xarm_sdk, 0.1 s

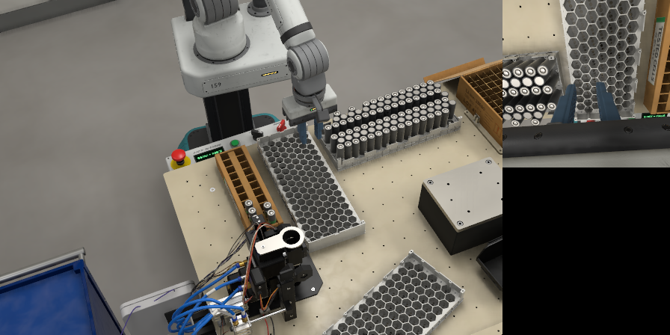R 549 131 118, 0 0 -100, 14 -99 0, 26. Camera 1484 -107 1144, -65 6 -76, 21 97 -9
arm.set_servo_cartesian([549.1, 130.8, 118.4, -179.8, 0.2, 8.1])
arm.set_gripper_position(200)

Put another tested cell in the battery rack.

arm.set_servo_cartesian([585.0, 91.6, 117.1, -180.1, 0.0, 8.1])
